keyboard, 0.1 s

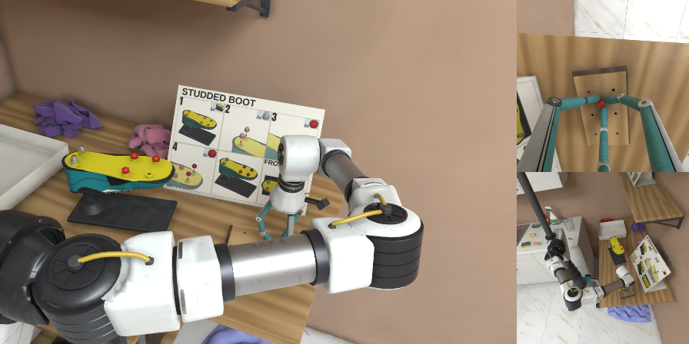R 117 807 793, -2 100 9, -70 4 -71, 12, tips 0 -14 198, 6 4 197, -13 10 199. Camera 840, 5 60 80, 100 -8 0

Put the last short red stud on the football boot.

> r1 w1 x12 middle 0 0 -1
